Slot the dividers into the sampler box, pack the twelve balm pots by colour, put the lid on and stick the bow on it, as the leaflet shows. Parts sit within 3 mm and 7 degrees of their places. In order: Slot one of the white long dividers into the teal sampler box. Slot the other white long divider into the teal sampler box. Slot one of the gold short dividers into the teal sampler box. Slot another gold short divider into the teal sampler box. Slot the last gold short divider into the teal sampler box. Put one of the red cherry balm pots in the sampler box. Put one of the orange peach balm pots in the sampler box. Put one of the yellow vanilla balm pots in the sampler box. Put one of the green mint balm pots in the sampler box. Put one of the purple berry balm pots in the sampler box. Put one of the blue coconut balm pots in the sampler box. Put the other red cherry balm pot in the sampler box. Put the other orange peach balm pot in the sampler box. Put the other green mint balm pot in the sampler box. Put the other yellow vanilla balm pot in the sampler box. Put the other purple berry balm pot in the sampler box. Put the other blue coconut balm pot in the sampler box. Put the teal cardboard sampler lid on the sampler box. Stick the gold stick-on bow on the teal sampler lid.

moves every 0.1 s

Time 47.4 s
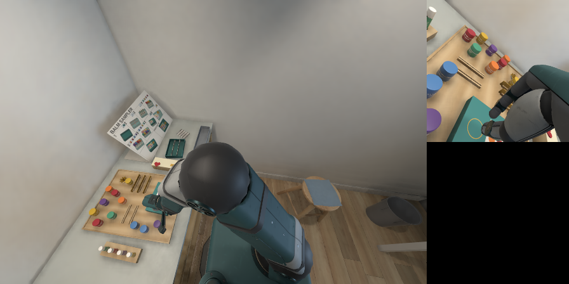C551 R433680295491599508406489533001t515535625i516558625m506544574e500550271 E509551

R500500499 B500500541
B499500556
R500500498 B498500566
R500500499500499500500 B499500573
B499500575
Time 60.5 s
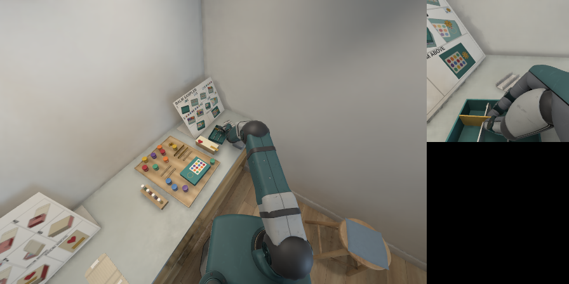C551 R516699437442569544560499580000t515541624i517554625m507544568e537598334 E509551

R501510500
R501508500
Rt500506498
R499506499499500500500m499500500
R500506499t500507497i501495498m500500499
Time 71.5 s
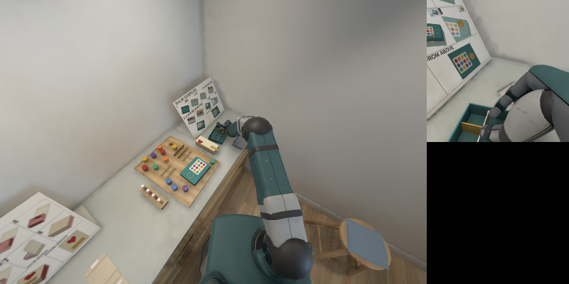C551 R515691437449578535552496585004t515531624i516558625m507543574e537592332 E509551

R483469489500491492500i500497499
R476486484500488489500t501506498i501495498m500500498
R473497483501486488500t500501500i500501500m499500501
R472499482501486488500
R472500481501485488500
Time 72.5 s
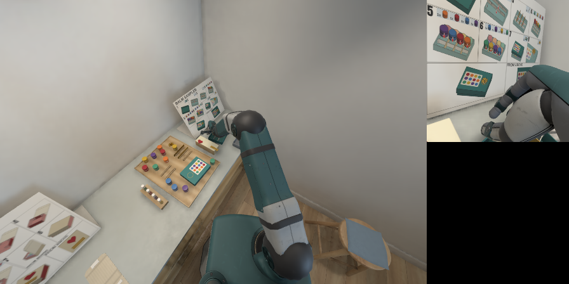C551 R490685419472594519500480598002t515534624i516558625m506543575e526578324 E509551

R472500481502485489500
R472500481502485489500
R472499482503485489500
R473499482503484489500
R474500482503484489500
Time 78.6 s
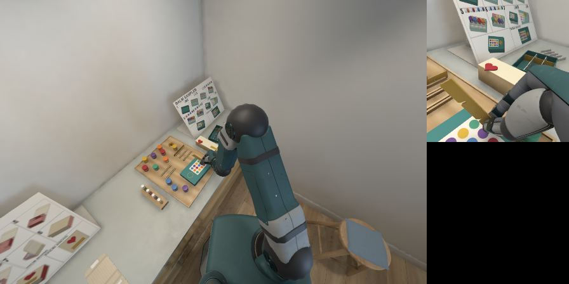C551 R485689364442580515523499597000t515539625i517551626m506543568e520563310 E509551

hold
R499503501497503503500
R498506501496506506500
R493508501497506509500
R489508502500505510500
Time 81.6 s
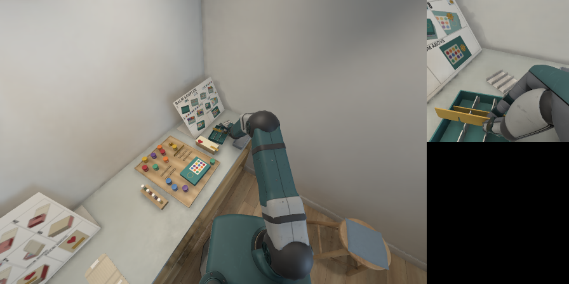C551 R519691427448579531556504583000t515539625i517551626m506543568e539583329 E509551

R501505499
R501505500
R500504500
hold
hold
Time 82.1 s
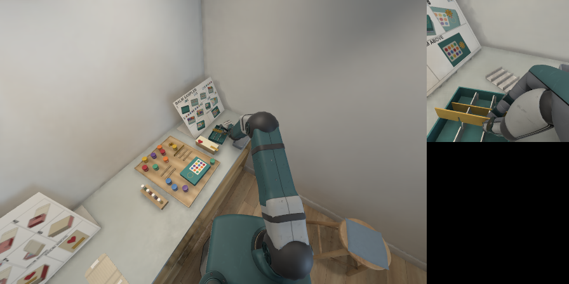C551 R519693426448579531556504583000t515539625i517551626m506543568e539584329 E509551

hold
R500500501500499499500t501510497i501493498
R501501502499498498500t501511496m500501498
R501504501t502511496m500500497
R500507500i501492497m500500497
R500509500m500500497
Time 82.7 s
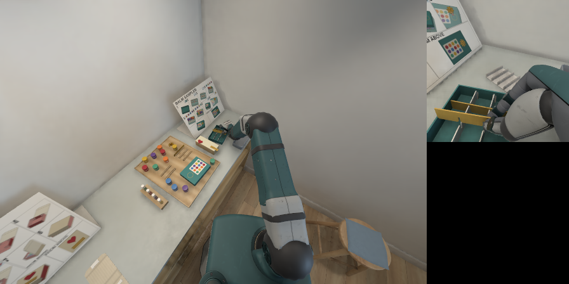C551 R520695427449581530555504584000t515540624i516552626m506544565e539585330 E509551

R500509500
R501509500
R500509500
R500510500
R500510499500500500500
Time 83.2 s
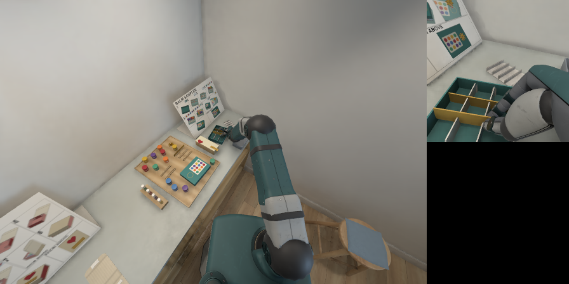C551 R520700427449581530555504584000t515541624i516552626m507544563e539589331 E509551

hold
R501502500
hold
hold
Rt501507498i501493498m500501499
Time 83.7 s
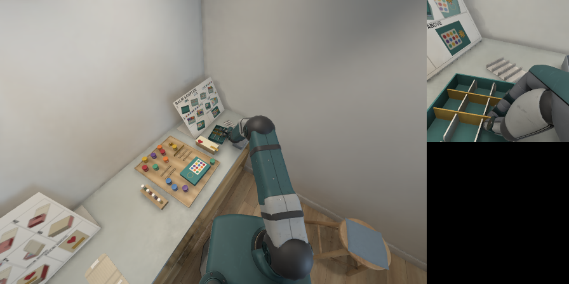C551 R520701427449581530555504584000t515540624i516552626m507544563e539590332 E509551

Rt500502499i500498499m500501500
Rt500499500i500501500m500499500
Rt500497500i499504500m500499501
Rt501496499i499509501
Rt500494499i498513500m500500505
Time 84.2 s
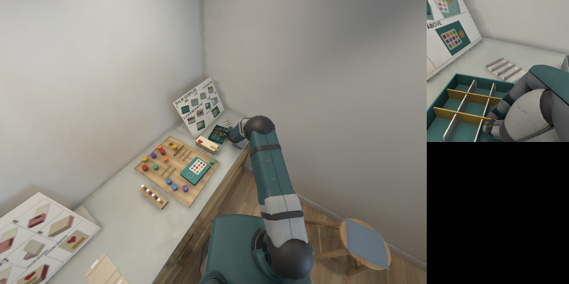C551 R520701427449581530555504584000t515536624i516554626m507544564e539590332 E509551

Rt500494499i498513499m500500506
Rt500497500i500506498m500499507
Ri500501500m500501504
Rt500501501m500500502
Ri500498500m500500502
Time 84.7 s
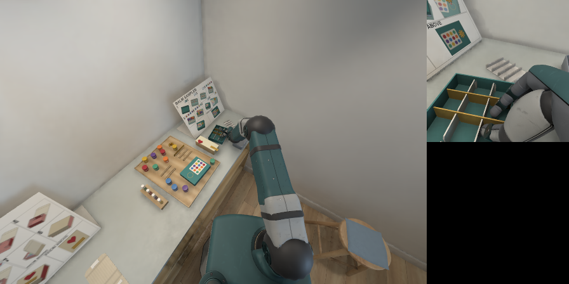C551 R520701427449581530555504584006t515532624i516562626m507544571e539590332 E509551

Rm500500502
R500498500m500500502
R500487500m500500502
R499474499t500502500
R495462497500497498500t501506498i501496499m500500499
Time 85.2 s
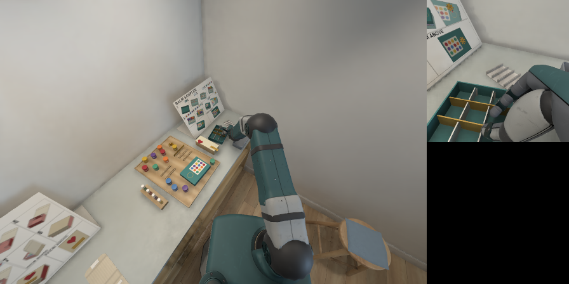C551 R520694427449581530555503584004t515533625i516561625m507543574e539586330 E509551

R489460495500494495500t500501499i499500500m499500500
R479473493501490493500t500504499i500497499m500500499
R472489491501487490500t500506498i500495498m500500497
R469498489501485489500i501494498
R468499488501484489500m500500497
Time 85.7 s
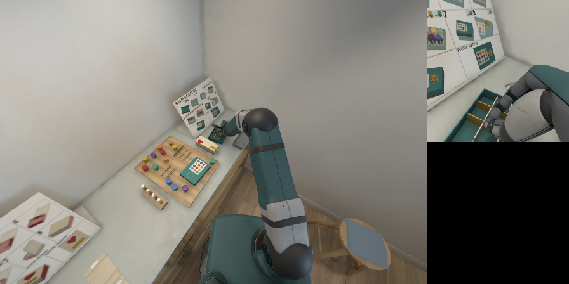C551 R508685422457588521536495593000t515541622i517554623m507543571e535577325 E509551

R468499488502484489500t500502500m500500497
R467499489502484489500m500500497
R467499489503484489500m500500497
R469499488503484490500t500493502i499504502m500500502
R469500487503485490500
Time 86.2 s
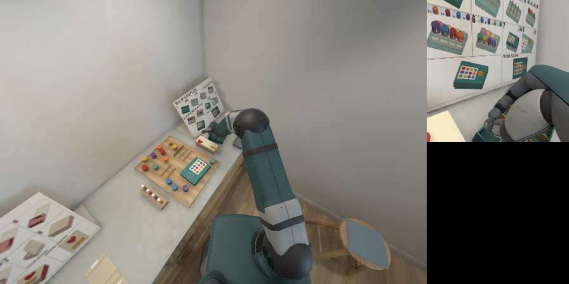C551 R493685416469594515507486599000t515539623i516556624m507543569e528576323 E509551

R468500487503485490500i499504502m500500503
R468500488503484490500m500500502
R468500488503484490500m500500502
R469500488503484490500m500500502
R469500488503484490500m500500502
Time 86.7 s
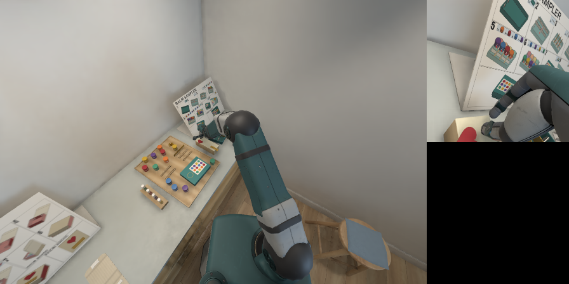C551 R478685410484598513476483596002t515534624i516559626m507543572e520576320 E509551

R469499488504484490500m500500502
R469499487504484490500
R469499487504484491500
R468500487505484491500
R469500487505484491500
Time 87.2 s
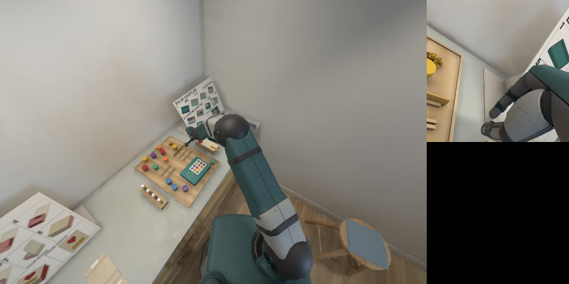C551 R463685404497598518447482583002t515534624i516559626m507543574e513576318 E509551

R469500487505484491500
R469500486505484491500
R470501486505484491500
R472505488505486492500
R475510489505488493500
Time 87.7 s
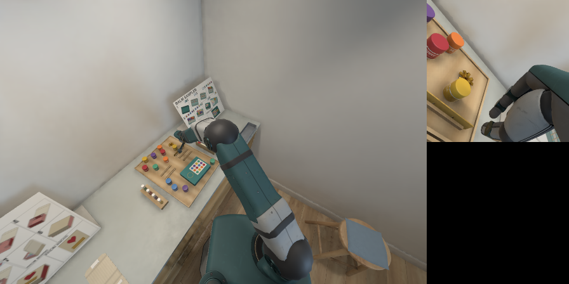C551 R449687399506596527425486565002t515534624i516559626m507543574e506578315 E509551

R484517492503492496500
R493519496
R499514499
hold
R500501499
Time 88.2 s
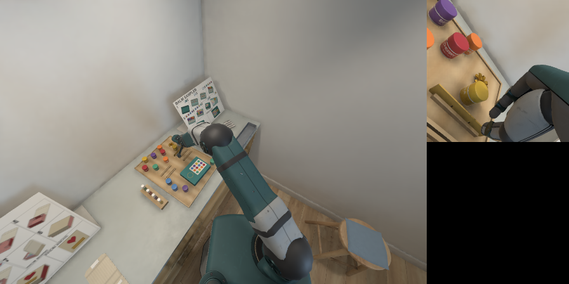C551 R446693397507595529421487561002t515534624i516559626m507543574e503583316 E509551

hold
R500500500
hold
hold
R500499500
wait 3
R500507501
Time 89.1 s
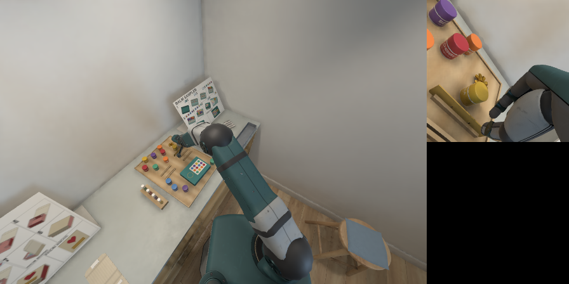C551 R446693397507595529422487561002t515534624i516559626m507543574e503583316 E509551

R500514501
R501516501
R501513500t500505500i501494500
R500508500
Rt500505500i501493500
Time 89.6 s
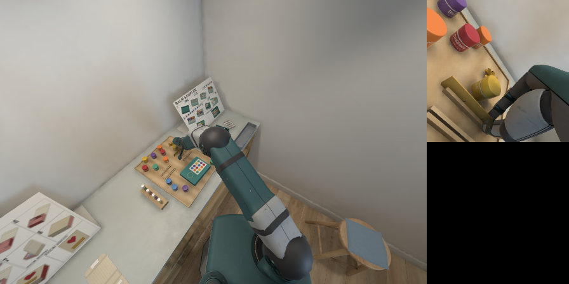C551 R446699398507595529422487561000t515538625i516554626m507543574e502588317 E509551

R500501500t500505500i501495499
Rt500501499i500498499
Rt500504498i500496498m500500498
Rm500500497
Rt500505499i501495499m500500497
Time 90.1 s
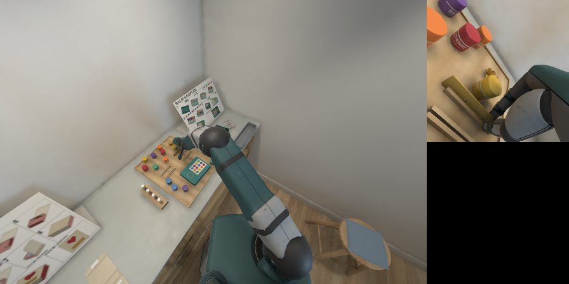C551 R446699398507595529422487561000t515539624i516553625m507544572e502588317 E509551

Rm500500497
R500494500m500500497
R500484500
R501472499
R502462499499501501500
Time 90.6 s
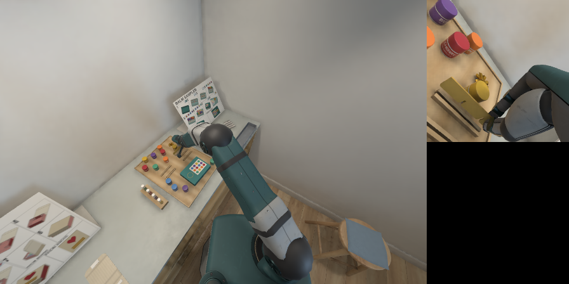C551 R446691397507595530422487561000t515539625i517552626m507544569e503584316 E509551

R506465496498504503500
R513477491495509507500
R518490486494513510500
R520497485493514511500
R521499485493514511500
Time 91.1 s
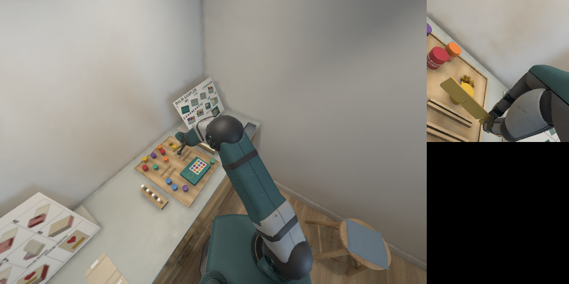C551 R453683391497598521437482575000t515539625i517552626m507543569e508572312 E509551

R521500486494514511500
R521500486494514512500
R521500486494514512500
R521500485493514511500
R520500485494514511500
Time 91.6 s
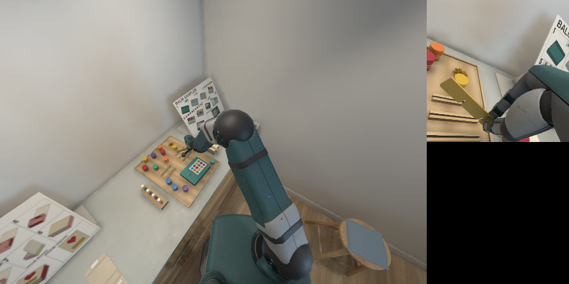C551 R462683383481597513461481590000t515540625i517552626m507543569e513566309 E509551

R520501485494514511500
R521501485494514512500
R521501485494514512500
R521500485494514512500
R521501485494513511500
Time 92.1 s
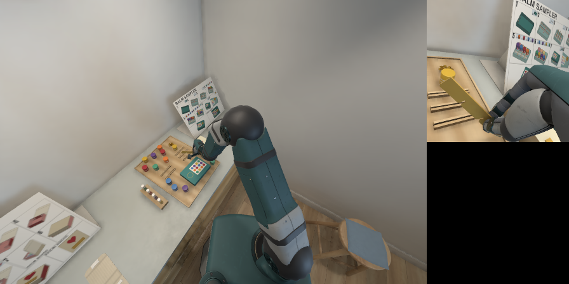C551 R471683376464593510486484598000t515540625i517552626m507543569e517562308 E509551

R521501485495513512500
R520501485495513512500t501504499
R520501484494514512500
R520501484494514512500
R521501484495514512500
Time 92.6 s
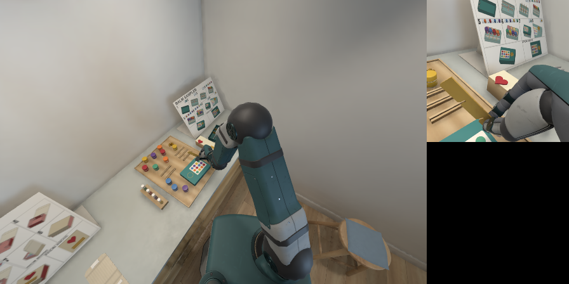C551 R481683368448584512513494599000t515539625i517552626m507543569e520559307 E509551

R517506487496511510500
R511516492498507506500
R505518497499503503500
R501511499
hold
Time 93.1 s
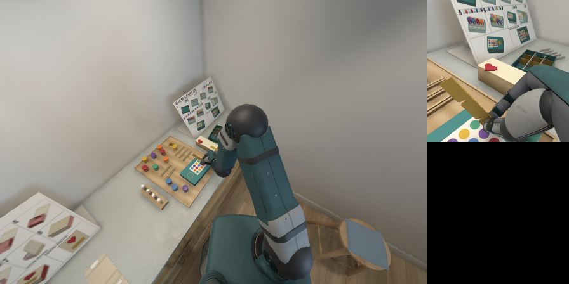C551 R485688364441579515524499597000t515539625i517552626m507543569e520563310 E509551

hold
hold
R498504501500503505500
R496507501501506510500
R492510501502507514500
